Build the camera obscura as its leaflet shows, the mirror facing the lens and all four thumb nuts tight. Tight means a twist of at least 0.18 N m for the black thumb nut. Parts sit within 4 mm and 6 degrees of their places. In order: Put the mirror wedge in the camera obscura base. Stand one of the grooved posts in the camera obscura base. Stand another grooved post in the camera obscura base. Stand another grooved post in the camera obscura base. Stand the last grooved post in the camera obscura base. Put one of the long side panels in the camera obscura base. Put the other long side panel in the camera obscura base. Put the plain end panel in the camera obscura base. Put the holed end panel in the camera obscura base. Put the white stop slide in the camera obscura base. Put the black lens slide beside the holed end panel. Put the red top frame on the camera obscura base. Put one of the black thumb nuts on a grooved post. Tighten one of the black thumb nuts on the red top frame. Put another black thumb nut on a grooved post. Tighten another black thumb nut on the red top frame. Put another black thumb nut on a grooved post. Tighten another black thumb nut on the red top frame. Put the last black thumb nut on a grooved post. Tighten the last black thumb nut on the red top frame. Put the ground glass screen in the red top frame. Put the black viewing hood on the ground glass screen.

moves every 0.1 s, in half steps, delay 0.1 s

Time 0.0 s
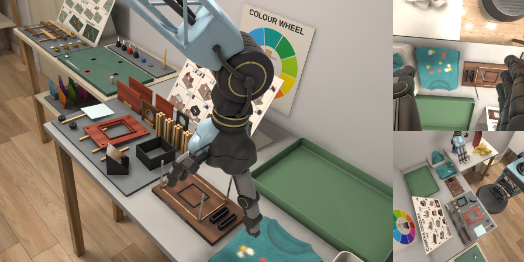C536 R524625366500600500428500569152t500408676i530590678m500590678r470590678e430489352

hold
Ri500503499r500503499
Ri500513494r500513494
Ri500520490r500520490
Ri500528483r500528483
Ri500522485r500522485
Ri500512491r500512491
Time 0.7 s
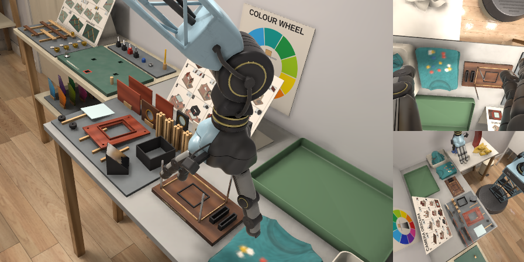C536 R524625366500600500428500569152t500407676i530619662m500590678r470619662e430489352

Ri500506495r500506495
Ri500503497r500503497
hold
R493500512500504500500t500504500i500502498m500497500r500502498
R481498533500512500500t500507500m500493500
R464496563500524500500t500510500m500490500
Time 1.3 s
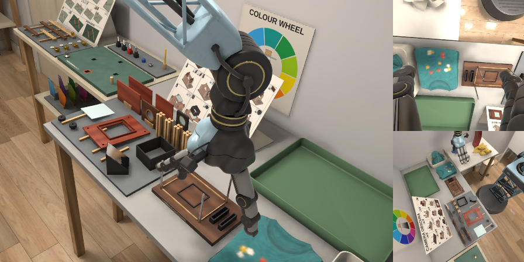C536 R522625369500600500431500572152t500411676i530621660m500586679r470621660e429488354

R450494592500536500500t500510499m500490499
R440494611500546500500t500510499m500490499
R435496618500554500500t500508500m500490500
R433498617500558500500t500507500m500490500
R431498616502560501500t500506500m500489500
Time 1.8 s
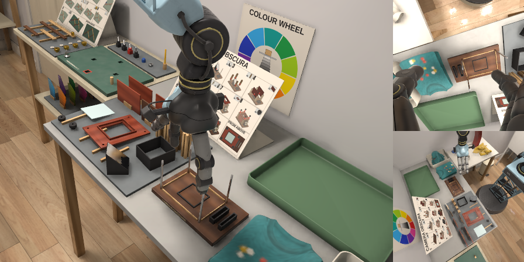C536 R507624394501600500464501593125t500424676i530622660m500572678r470622660e422482367

R433496613501560503500t500507500m500489500
R436496610501558503500t500507500m500488500
R439498607502558501500t500508500m500488500
R442500606502558501500t500508500m500488500
R443502608502556501500t500509500m500495500
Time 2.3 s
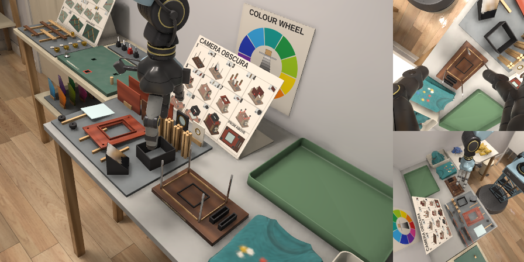C536 R490624424501600500520500598098t500433676i530622660m500554678r470622660e413478383

R443504613502554501500t500509499m500496500
R443508615502552501500t500509500m500498500
R441516612500548500500t500509500e507508544
R445526605502542501500t500501500m500495500
R459530576502526501500t500510499i500500499m500480497r500500499
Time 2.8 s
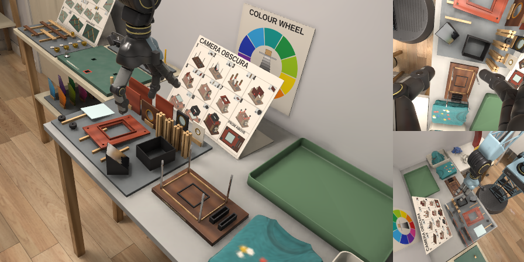C536 R472627457500600499566500575080t500445676i530622660m500548678r470622660e412479398

R475528544502510501500t500501500i500503497m500500501r500503497
R488516517t500504500m500505501
Ri500505496m500510501r500505496
R500498500i500505496r500505496
Ri500504496r500504496
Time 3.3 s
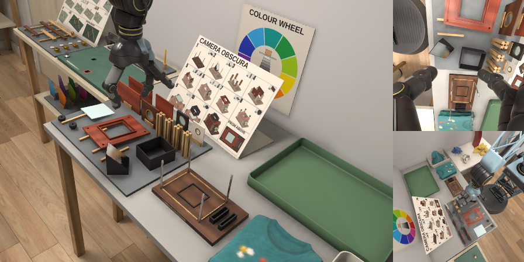C536 R469631463500600500570500572075t500449676i530623658m500547678r470623658e414480402

R499502497m500501500
R488510488500490500500i500502498r500502498
R475520476500476500500i500504496r500504496
R465536465500458500500
R460548461500444500500
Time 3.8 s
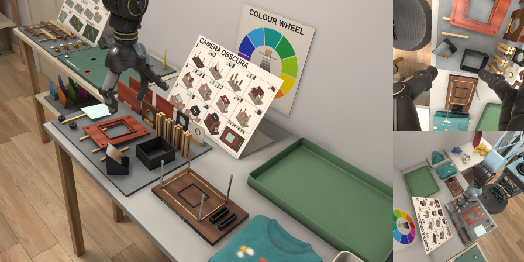C536 R464636458500600500556500583075t500449676i530622659m500548678r470622659e414480400

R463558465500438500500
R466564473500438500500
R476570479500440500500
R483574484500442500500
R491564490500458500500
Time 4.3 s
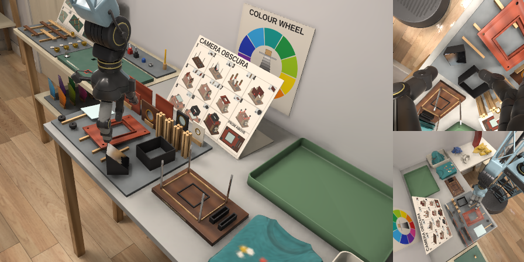C536 R457652451500600500506500600075t500449676i530622659m500548678r470622659e421483400

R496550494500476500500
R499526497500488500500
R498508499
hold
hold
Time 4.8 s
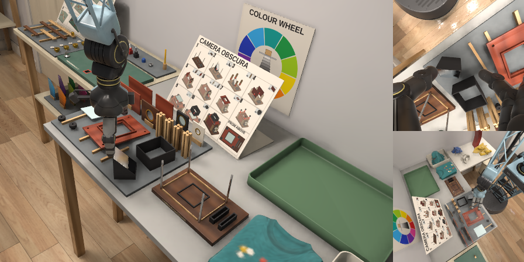C536 R456660450500600500489500599075t500449676i530622659m500548678r470622659e429488404

R511510494501502498500
R521520487501504498500
R528528479500504500500
R532534477500504500500
R522542483500504500500
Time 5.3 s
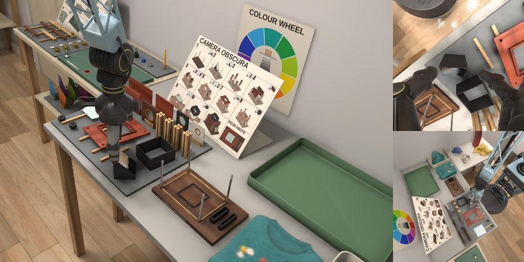C536 R461666447500600500492500600075t500449676i530622659m500548678r470622659e435492405

R509548495
R500542500
R501528498
R501514498
hold
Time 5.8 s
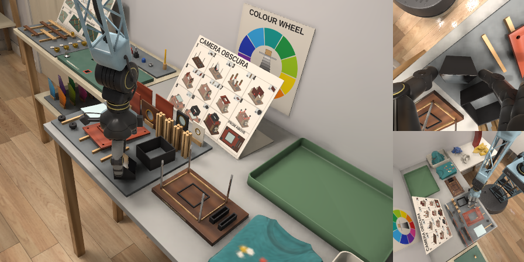C536 R463675446500600500493500600075t500449676i530622659m500548678r470622659e441498411

hold
hold
Rt500502500i500503498m500498500r500503498
Rt500505500m500495500
Rt500509500m500491500
Rt500511500m500489500
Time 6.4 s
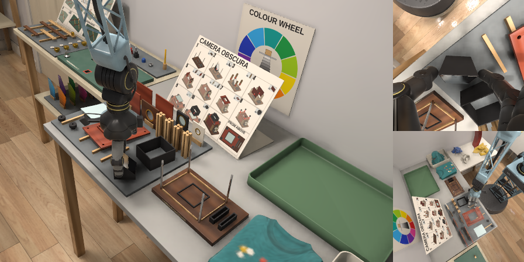C536 R463676446500600500493500600073t500451676i530624658m500546678r470623658e441498411

Rt500512500m500488500
Rt500501500m500498500
Rt500508498i500497503m500487497r500497503
Rt500519495i500493506m500470490r500493506
Rt500530490i500493506m500456482r500493506
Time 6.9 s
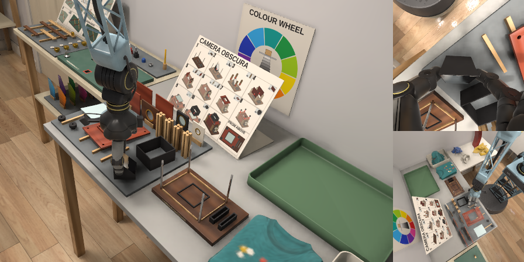C536 R463676446500600500493500600054t500460676i530624658m500536678r470624658e441498411

Ri500492506r500492506
Rt500531490i500492506m500456482r500492506
Ri500492506r500492506
Ri500492505r500492505
Ri500492505r500492505
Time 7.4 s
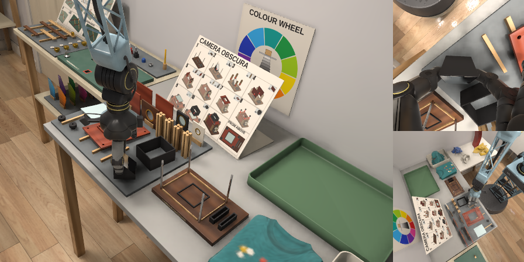C536 R463676446500600500493500600051t500461675i530612667m500535677r470612667e441498411

Ri500492505r500492505
R500496500i500492505r500492505
R500476500i500493504r500493504
R501450498
R509414495501510498500
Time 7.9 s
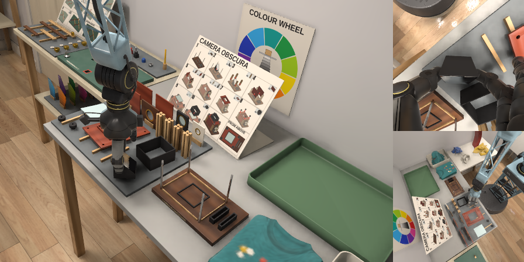C536 R463674446500600500493500600051t500461675i530601674m500535677r470601674e439497410

R521390492501520498500
R546384483503530499500i500498501r500498501
R572394474503536499500
R597418467503540499500
R613442465503544497500e505500467
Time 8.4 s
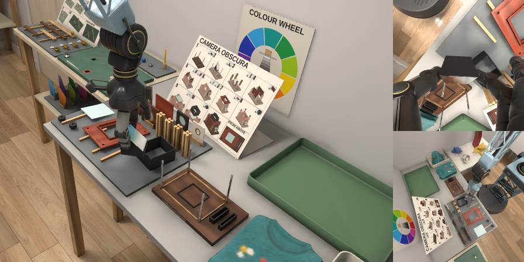C536 R475644441503600501517498599051t500461675i530598676m500535677r470598676e423483391

R625476462503546497500
R626506458502546496500
R614544462500544496500
R598574468501540494500
R571600476501536494500
